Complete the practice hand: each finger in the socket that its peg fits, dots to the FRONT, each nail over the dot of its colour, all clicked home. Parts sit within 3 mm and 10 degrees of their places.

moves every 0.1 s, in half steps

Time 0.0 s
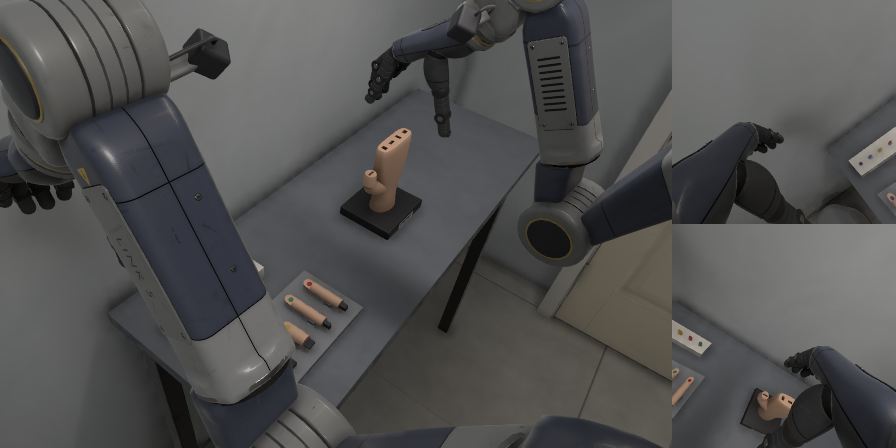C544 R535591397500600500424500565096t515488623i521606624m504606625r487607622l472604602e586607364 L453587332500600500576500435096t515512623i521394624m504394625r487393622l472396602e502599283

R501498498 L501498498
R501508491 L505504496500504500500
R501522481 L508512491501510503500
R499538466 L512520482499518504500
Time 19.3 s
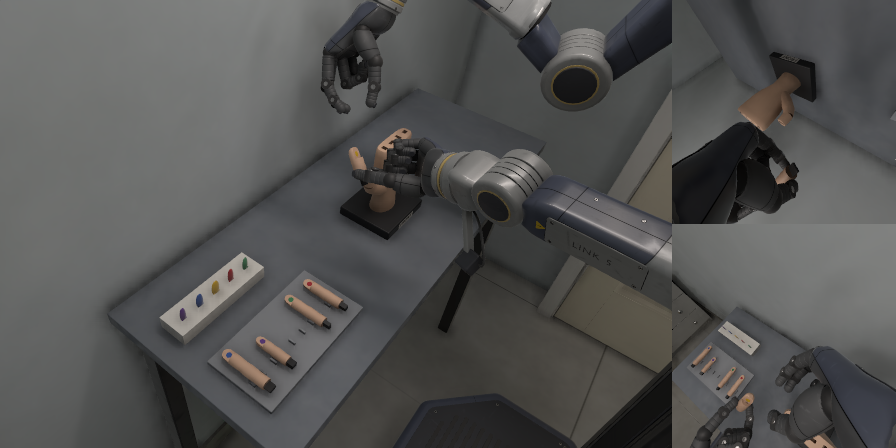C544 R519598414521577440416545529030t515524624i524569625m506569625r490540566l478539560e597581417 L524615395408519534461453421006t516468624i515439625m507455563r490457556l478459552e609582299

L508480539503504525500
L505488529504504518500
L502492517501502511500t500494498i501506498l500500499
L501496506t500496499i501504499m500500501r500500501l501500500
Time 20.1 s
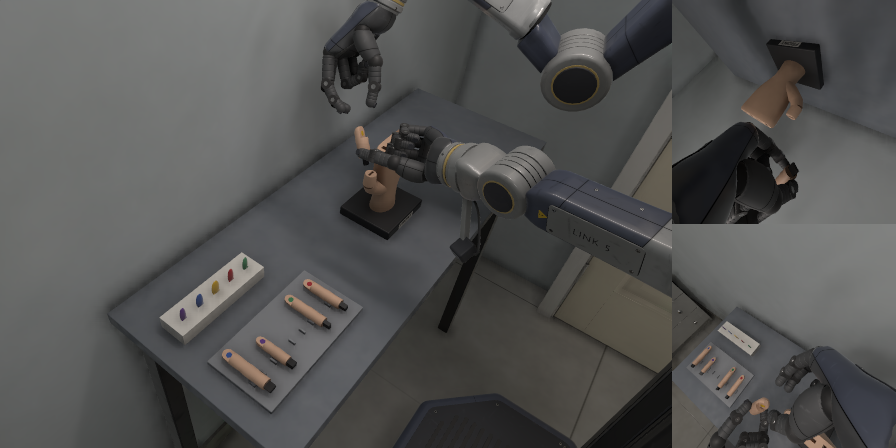C544 R519598414521577440416545529030t515524624i524569625m506569625r490540566l478539560e597581417 L524612401407508535466450421006t515468624i515438625m507457566r490458559l479460554e611582304

R506516479502498497500
R508526470
R510530467500498497500
R512528471
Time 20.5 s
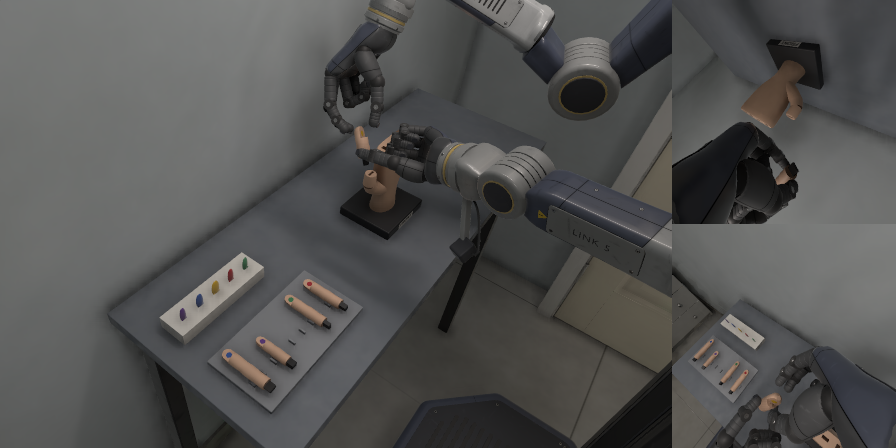C544 R520603408523577440416547528030t515524624i524569625m506569625r490540566l478539560e600583414 L524612401407508535466450421006t515468624i515438625m507457567r490458560l479460554e611582304

R511526476
R508518483
hold
R502500497
R501500498
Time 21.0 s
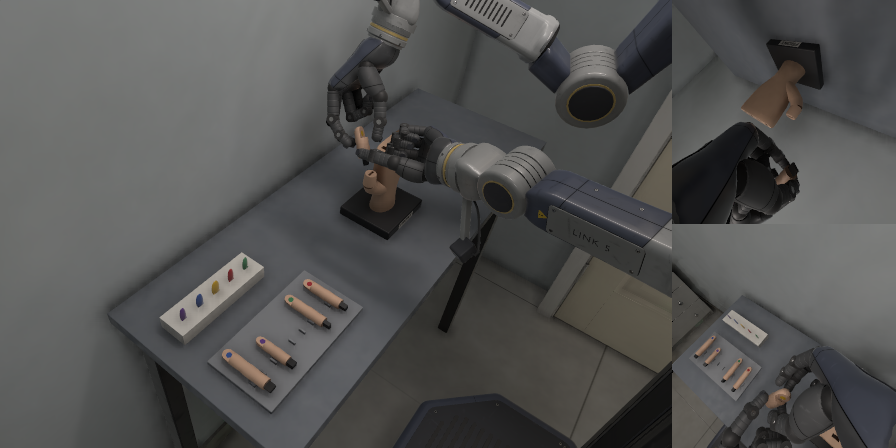C544 R522607405523577440416547528030t515524624i524569625m506569625r490540566l478539560e602584412 L524612401407508535466450421006t515468624i515438625m507457567r490458560l479460554e611582304

hold
Rt500508500i500492500m500492500
R502500497t500512500i500488500m500488500
R501502496t500512500i500489500m500489500
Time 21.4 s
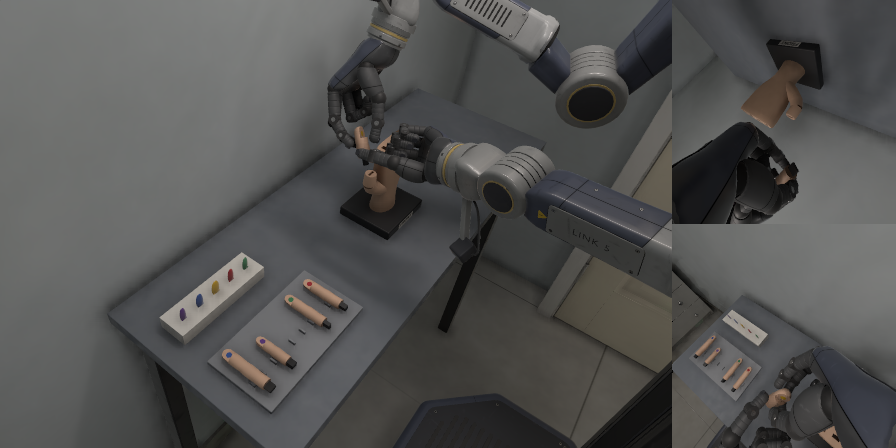C544 R522607405523577440416547528017t515530624i524563626m507562625r490540566l478539560e602585412 L524612401407508535466450421006t515468624i515438625m507457567r490458560l479460554e611582304

R501502496t500507498i499497499m500497499r500500499
R501502496t502518493i498493497m499494496r500500497l501500497
Rt503529487i498488494m499488493
Rt504529487i498486494m499487493r500500497
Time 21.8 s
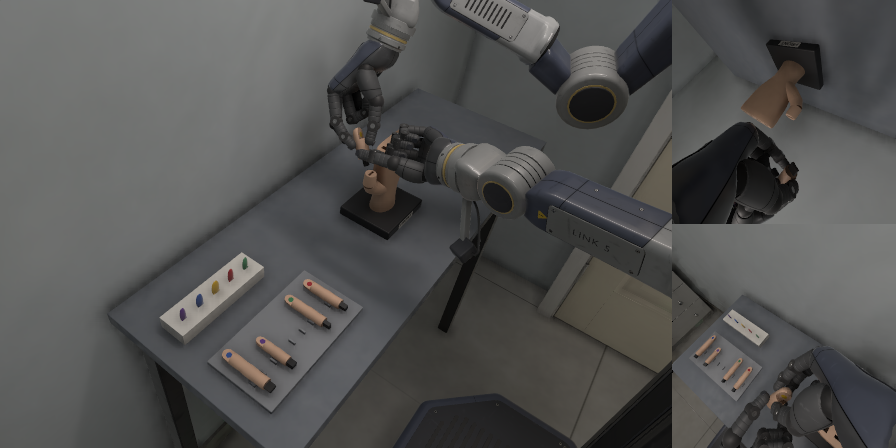C544 R522608405524577440416547528011t515534624i523561625m506560625r490540564l479539558e603585412 L524612401407508535466450421006t516468624i515438625m507457567r490458560l479460554e611582304

Ri498484494m499485493r500500497l501500498
Rl501500498
Rt503527488r500500497l500500498 Lt499498500i500502500
Rr500500497l500500498 L504498498t499500500i500501500
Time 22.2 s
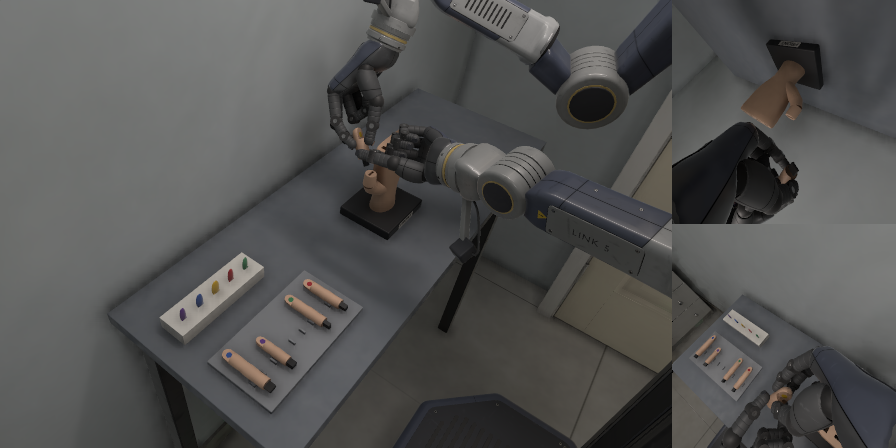C544 R522608404524577440416547528009t515536623i525559625m505560625r490540561l479539555e603585412 L524612401407508535466450421006t516468624i515438625m507457567r490458560l479460554e611582304

L506498499t500502500i500499500
Rr500501497l500501498 Lt500503500i500497500
Lt500504500i500496500
Lt500504500i500496500m500500501r500500501l500500501
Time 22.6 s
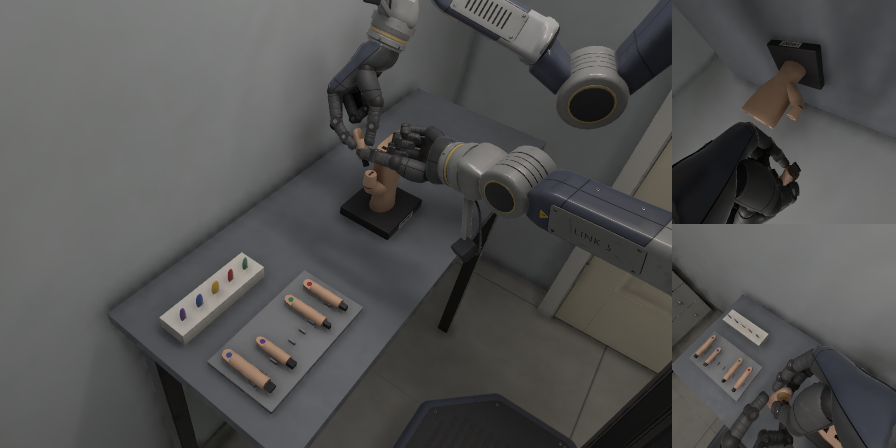C544 R522608404524577440416547528009t515536623i525559625m505560625r490541557l479540553e603585412 L525612401407508535466450421011t516472624i515435625m507456567r490458560l479460554e611581304

Rr499501499l500501499 Li500497500m500500502r500501503l500501502
Lt500502500m499499504r500501505l500501504
Ri496486494r500501499l502498502 Lr500502503l500501504
Rl502498502 Lm500499503r500500502l500500502
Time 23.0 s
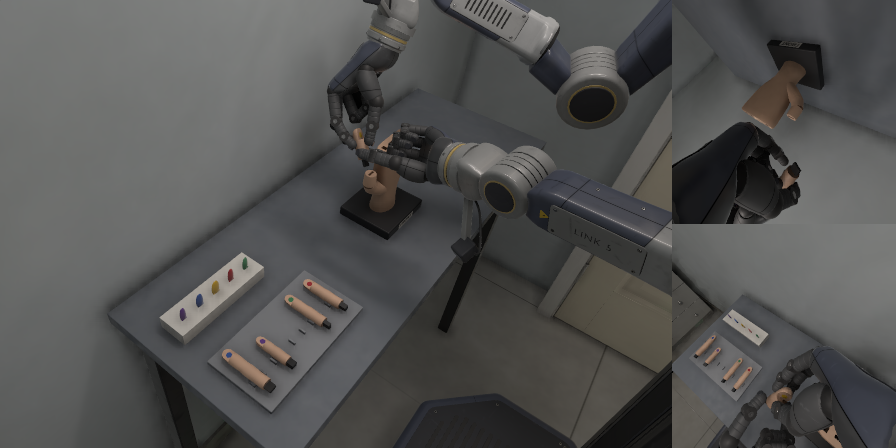C544 R522608404524577440416547528009t515536623i525559625m505560625r490541557l478541552e603585412 L525612401407508535466450421015t516474624i515432625m506456570r490459564l479461557e611581304

Rl502498502 Lm500500502r500500502l500500502
Lm500500502
Lm500500502
hold
Lm500500501
Lm500501501
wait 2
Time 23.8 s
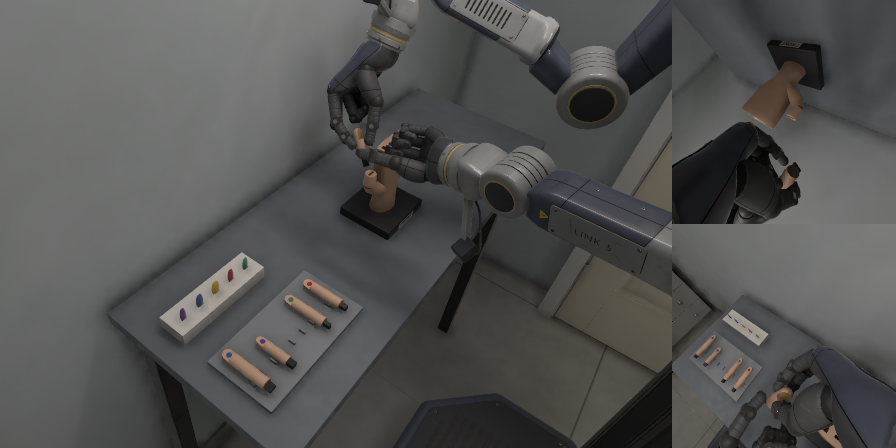C544 R522608404523577440416547528009t515535623i524559625m505560625r490542557l480538554e603585412 L525612401407508535466450421016t515475624i515431625m506456574r490460566l478461560e611581304

L519498489
R501498498502500501500 L536498480501500498500
R500496500506502502500 L538504471499500492500
R499494502512502504500 L528512466498498483500
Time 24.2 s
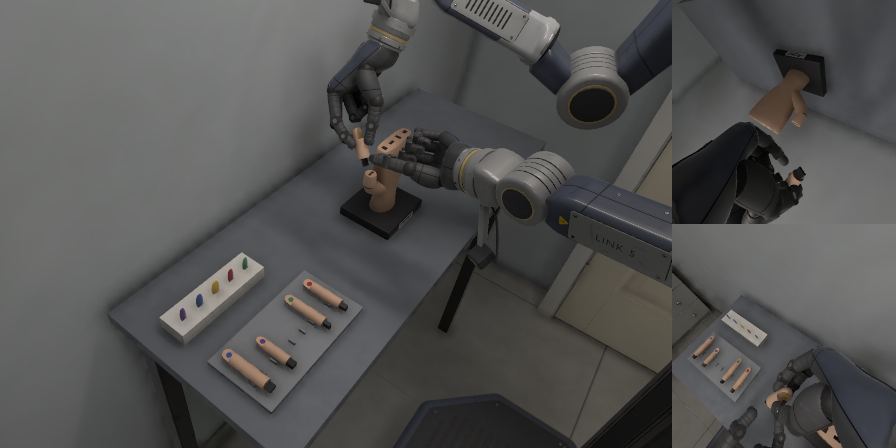C544 R521608405523578442416546529009t515535623i524559625m505560625r490542557l480538554e603585412 L530612397407510536464450421015t515475624i515432625m506457574r490460566l478461560e615578300

R496494505517504508500 L512514469496496472500e507494490
R500500507523506510500 L495516474494496465500e493506502
R508506509527506511500 L484518475494496465500
R517510511531506512500 L480520474494496465500
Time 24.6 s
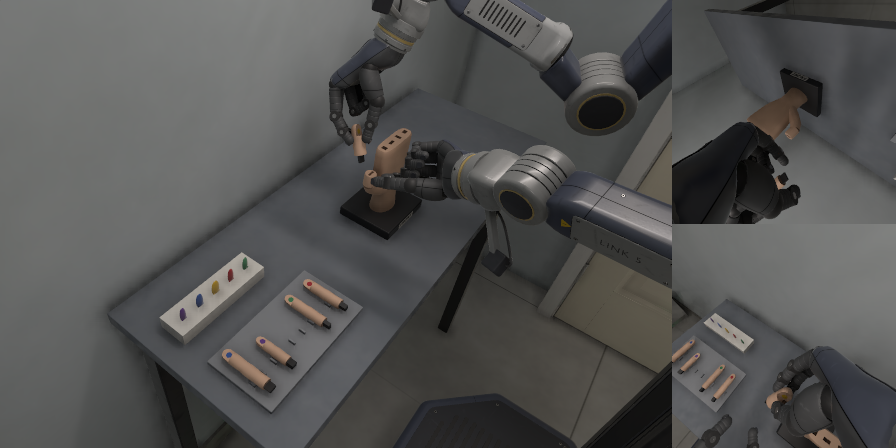C544 R521608407516587453415536538009t515535623i524559625m505560625r490542557l480538554e606587410 L531616392411530533456456422015t515475624i515432625m506457574r490460566l478461560e614579298

R523514510531506512500 L478520476494496462500
R524514508530506513500 L477522477494496462500
R523514510530506513500 L476522476495496464500
R521516509531506512500 L474522475495496464500
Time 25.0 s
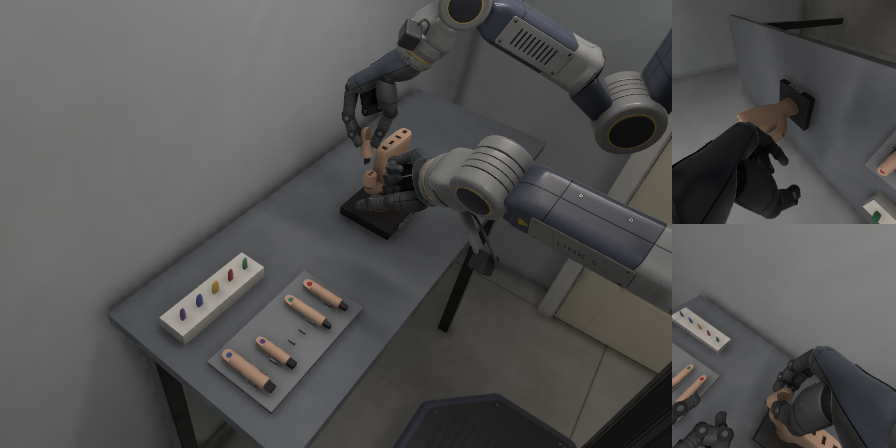C544 R525611410505596474414518548009t515535623i524559625m505560625r490542557l480538554e617591406 L526622386422555529448466422015t515475624i515432625m506457574r490460566l478461560e605584301

R518516509530508510500 L475522473494496462500
R515516507527506511500 L475524473494496462500
R512520504521504509500 L474526472492496464500
R510522503515504507500 L474526472492496464500
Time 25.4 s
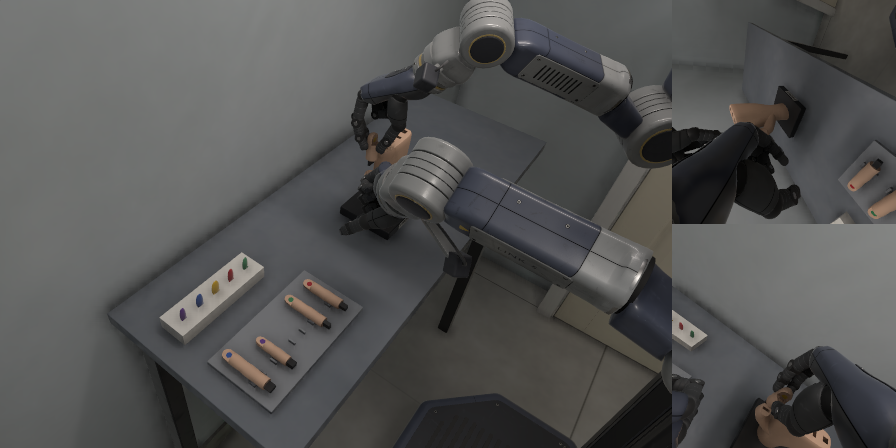C544 R528615413496600495416500554009t515535623i524559625m505560625r490542557l480538554e626593401 L521629381440576524442479421015t515475624i515432625m506457574r490460566l478461560e594590306

R509524502508502503500 L474526475495496464500
R507526500 L474526475495496464500
R504516501 L476526479494496465500
L476526482493496467500
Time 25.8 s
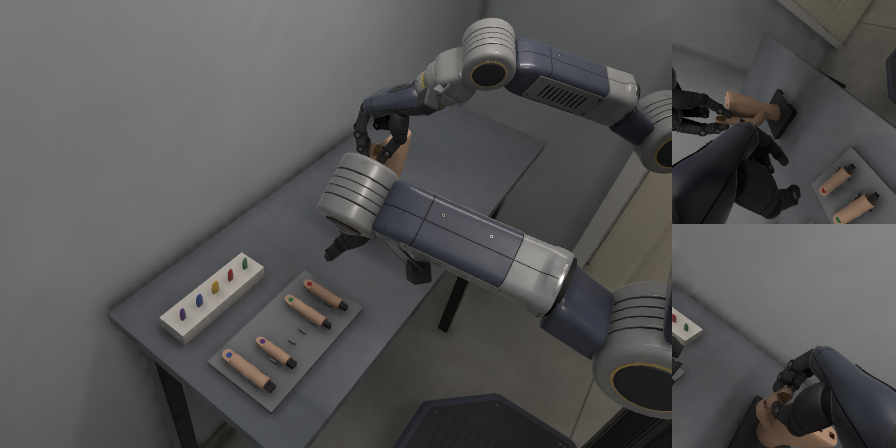C544 R529621414494600500417495555009t515536623i524559625m505560625r490542557l480538554e630593400 L515636374466592518440493420015t515475624i515432625m506457574r490460566l478461560e580593309

L482532484495498474500
L485540486498498483500
L492542491
L496536495
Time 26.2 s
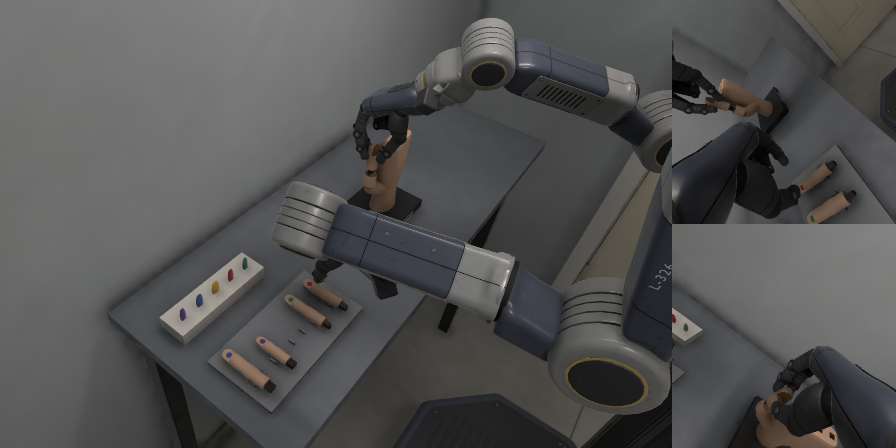C544 R529621414494600500417495555009t515536623i524559625m505560625r490542557l480538554e630593400 L512644372479597515441500419015t515475624i515432625m506457574r490460566l478461560e571593310

R503500500 L502520497
hold
hold
hold
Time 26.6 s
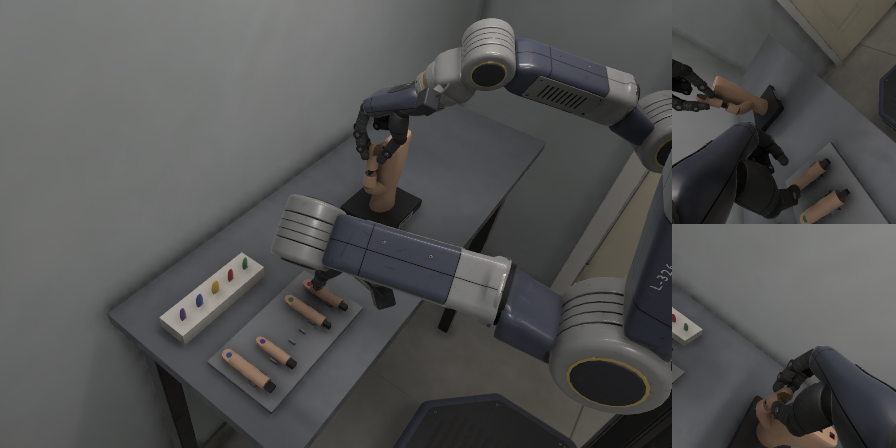C544 R529621414494600500417495555009t515536623i524559625m505560625r490542557l480538554e630593400 L512647371479597515441500419015t515475624i515432625m506457574r490460566l478461560e572593310

R502498501 L500514500
R502498504 L502530501498500499500
L503536500
L504536498
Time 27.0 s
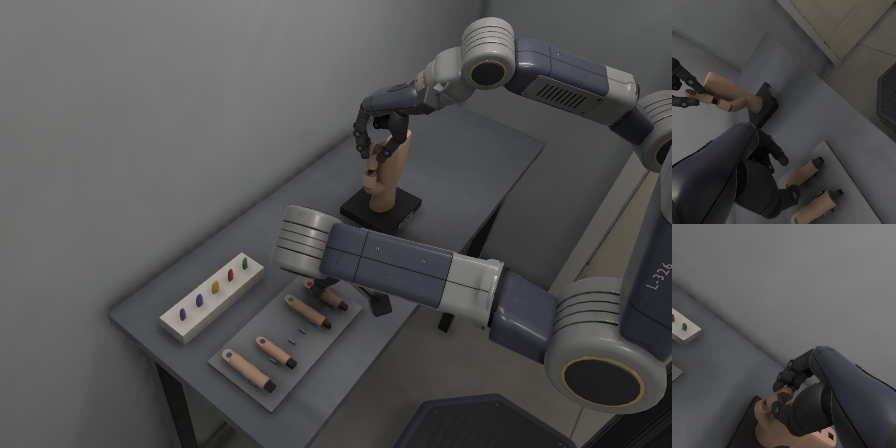C544 R529621414494600500417495555009t515536623i524559625m505560625r490542557l480538554e630593400 L512652371480597515441500419015t515475624i515432625m506457574r490460566l478461560e571593310

L504532498
L503526500
L503514500
R503500500
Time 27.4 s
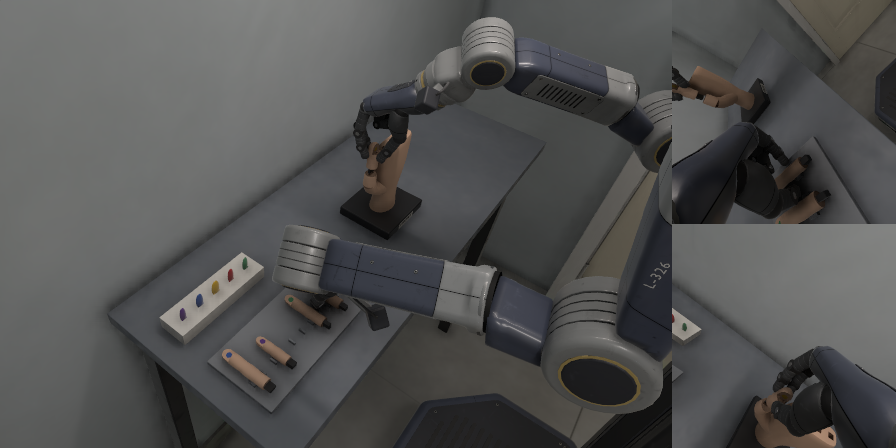C544 R529621414494600500417495555009t515536623i524559625m505560625r490542557l480538554e630593400 L513659371479597515441500419015t515475624i515432625m506457574r490460566l478461560e570593310

hold
hold
Lt500496500i500504500
R503498500
R504498501 Lt500496500i500505500
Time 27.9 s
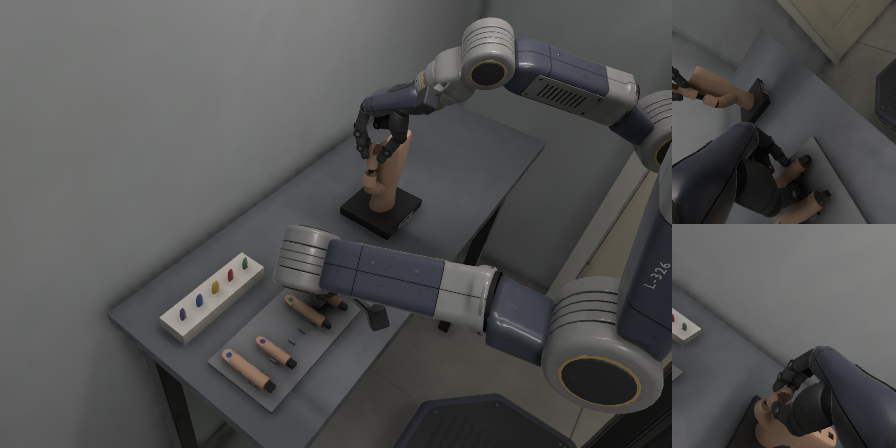C544 R529621414494600500417495555009t515536623i524559625m505560625r490542557l480538554e630593400 L513659371479597515441500419011t516472624i515434626m506457574r490460566l478461560e570593310

Lt499496500i500505500
Lt499496500i500505500
Lt500496500i500503500
Lt500498500i500504499
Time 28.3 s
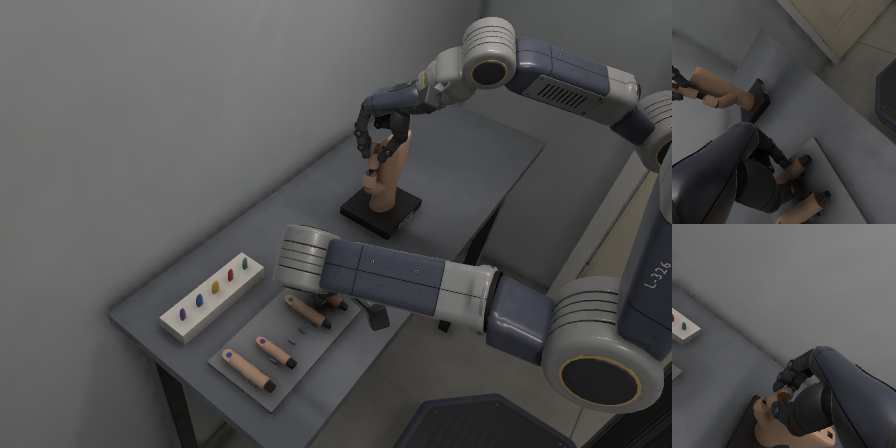C544 R530621415494600500417495555009t515536623i524559625m505560625r490542557l480538554e630593400 L513659371479597515441500419006t515468624i515437626m506457574r490460566l478461560e570593310

Lt500495499i501508498m500500498r500500498l500500498
Lt500497499i501506498m500500497r500500497l501500497
R501502498 Lt501496499i501506499m500500497
R501506498 Lm500500497r500500497l500500498
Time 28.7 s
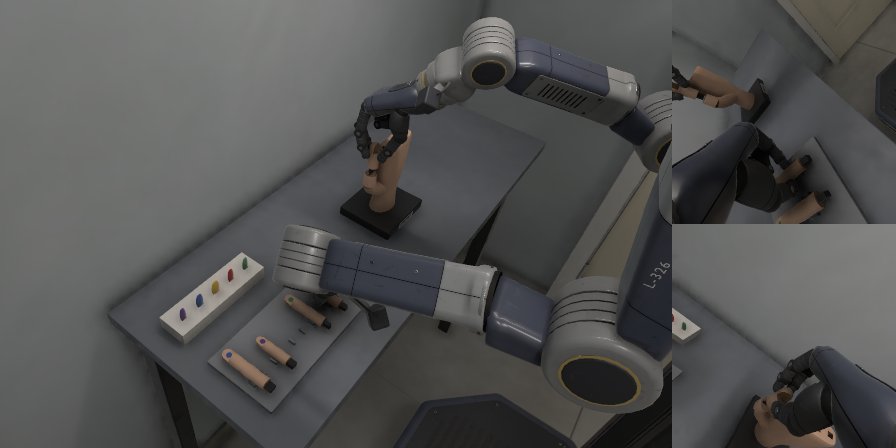C544 R529621415494600500417495555009t515536623i524559625m505560625r490542557l480538554e630593400 L513659371479597515441500419004t515467624i515439625m507457572r490460564l479461558e570593310

R501510498 Lm500500497l500499498
R503512500 Lt500496499r499499498
R503512500
L501498498
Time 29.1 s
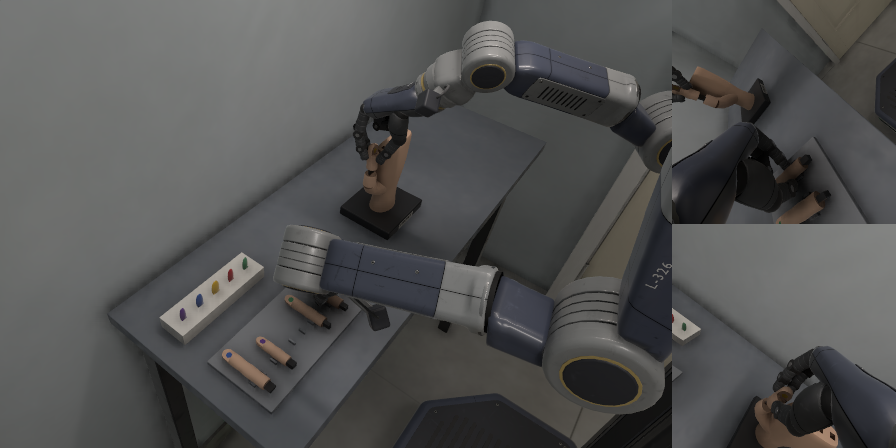C544 R529622415493600500417494555009t515536623i524559625m505560625r490542557l480538554e630593400 L513659371479597515441500419004t515467624i515439626m507457569r490459561l479460555e570593310

L501490498t500494499i501507498m500500499r500499499l500500499
L501482498t500495499i501506498m500499498
L500476500m500500499r500500499
L502474501
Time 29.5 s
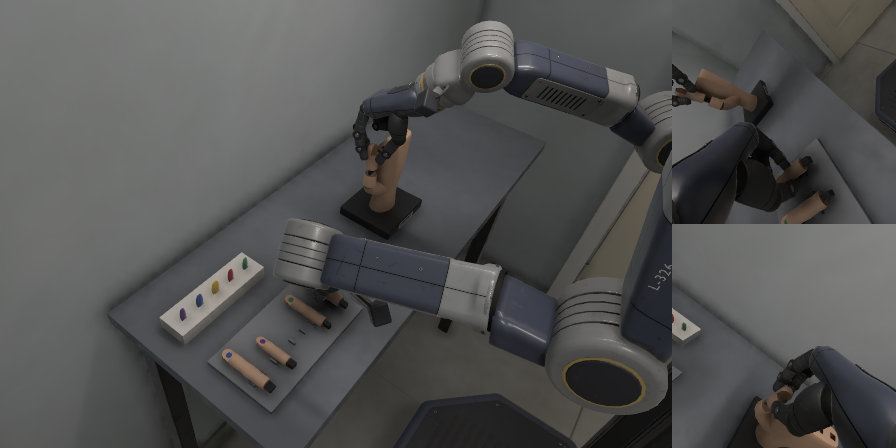C544 R529622415494600500417495555009t515536623i524559625m505560625r490542557l480538554e630593400 L513655371479597515441500419004t515468625i516440626m507456568r490458560l478460555e571593310

L502476501
L500480500
L500488500
hold
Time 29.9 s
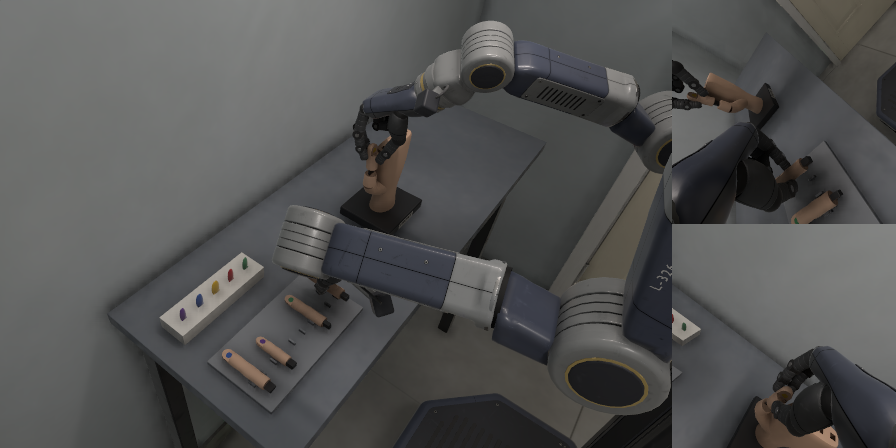C544 R529622415494600500417495555009t515536623i524559625m505560625r490542557l480538554e630593400 L513651371479597515441500419004t515468625i516440625m507456568r490459560l478460554e571593310

hold
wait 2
R506500499
R506492499
R503492500
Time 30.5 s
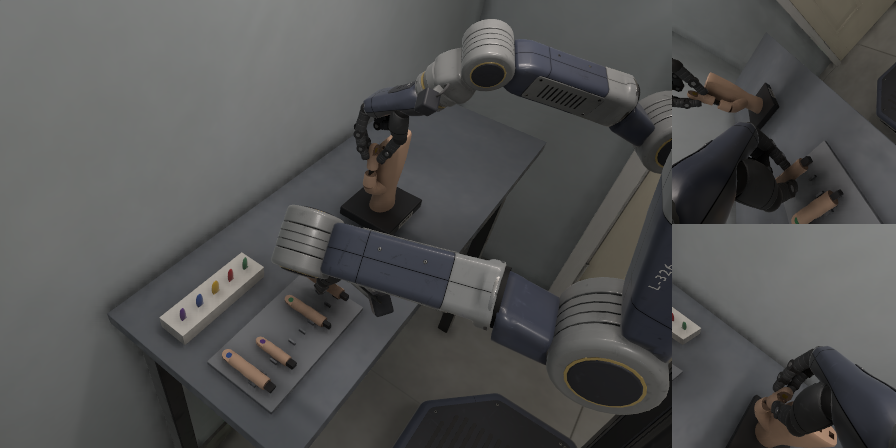C544 R529621415495600500417496555009t515536623i524559625m505560625r490542557l480538554e630593400 L512651371479597515441500419004t515468625i516440625m507456568r490459560l478460554e571593310

hold
hold
hold
Lt501494498i500504499r500500501
